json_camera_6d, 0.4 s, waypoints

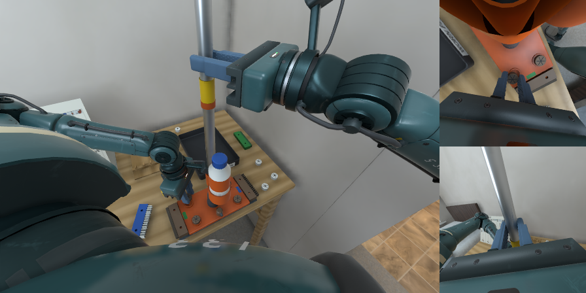R -22 -131 278, -83 -37 42, 56 -59 58, 21. L -98 151 566, 13 72 69, -29 69 -66, 23. Base. Head 32 46. Camera 566, 0 -70 -72
{"right": {"position": [-0.022, -0.131, 0.278], "rotation": [-0.031, -0.712, -0.702, 0.559, -0.595, 0.578], "gripper": 0.021}, "left": {"position": [-0.098, 0.151, 0.566], "rotation": [0.949, 0.111, -0.296, -0.288, 0.690, -0.664], "gripper": 0.023}, "base": [0.000, 0.000, 0.000], "head": [0.551, 0.798]}

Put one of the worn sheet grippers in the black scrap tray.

{"right": {"position": [-0.022, -0.130, 0.280], "rotation": [-0.031, -0.712, -0.701, 0.560, -0.593, 0.578], "gripper": 0.000}, "left": {"position": [-0.090, 0.027, 0.645], "rotation": [0.992, -0.047, -0.117, -0.035, 0.791, -0.611], "gripper": 0.000}, "base": [0.000, 0.000, 0.000], "head": [0.551, 0.798]}
